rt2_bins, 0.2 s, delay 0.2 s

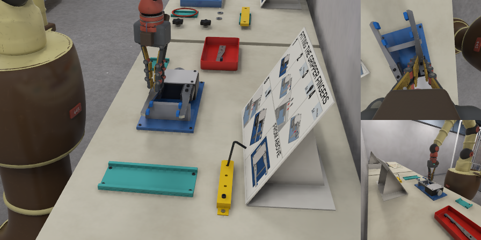R 459 35 94, 0 0 -100, -100 -2 0, 14. Base. Camera 984 -1097 691, -32 80 -50, 93 36 -1

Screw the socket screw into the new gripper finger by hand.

0 129 129 128 128 129 202 228 128 128 128
